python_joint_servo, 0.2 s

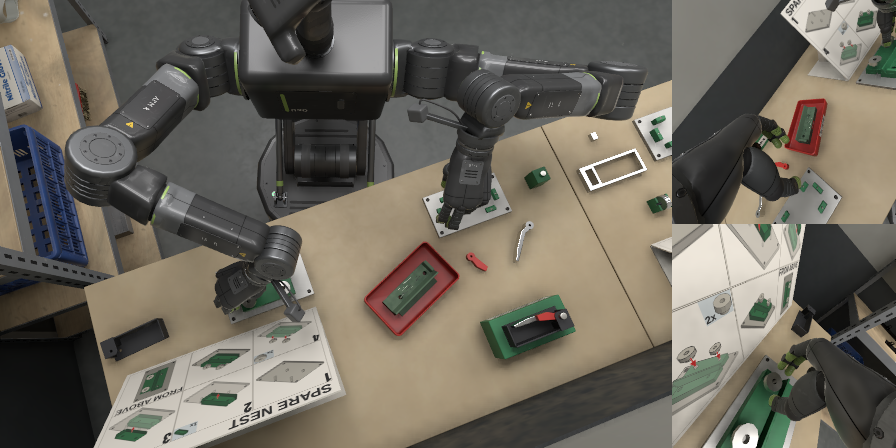R joints 131 20 -118 103 91 -97 137, 504 -140 63, 0 0 -100, 45 -89 0, 38, tips 15 21 125, 24 75 125, 6 73 126, -10 40 66, -22 39 59. L joints 139 74 -79 139 101 -95 62, 331 247 192, 0 0 -100, -100 8 0, 52, tips 15 -13 124, 23 -80 125, 6 -81 125, -10 -41 66, -21 -39 59. Torso joints 177. Base. Camera 574 45 1009, -23 0 -97, -1 100 0
right.servo_j([2.295, 0.348, -2.061, 1.796, 1.593, -1.689, 2.394])
right.gripper.move(0.038)
right.move_thumb(0.015, 0.021, 0.125)
right.move_index(0.024, 0.075, 0.125)
right.move_middle(0.006, 0.073, 0.126)
right.move_ring(-0.010, 0.040, 0.066)
right.move_little(-0.022, 0.039, 0.059)
left.servo_j([2.422, 1.297, -1.387, 2.433, 1.763, -1.663, 1.091])
left.gripper.move(0.052)
left.move_thumb(0.015, -0.013, 0.124)
left.move_index(0.023, -0.080, 0.125)
left.move_middle(0.006, -0.081, 0.125)
left.move_ring(-0.010, -0.041, 0.066)
left.move_little(-0.021, -0.039, 0.059)
torso.move(0.177)
base.move(0.000, 0.000, 0.000)

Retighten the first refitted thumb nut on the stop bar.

right.servo_j([2.299, 0.373, -2.055, 1.826, 1.551, -1.656, 2.326])
right.gripper.move(0.040)
right.move_thumb(0.015, 0.020, 0.125)
right.move_middle(0.006, 0.074, 0.126)
right.move_little(-0.021, 0.040, 0.059)
left.move_middle(0.006, -0.081, 0.126)
left.move_ring(-0.010, -0.041, 0.067)
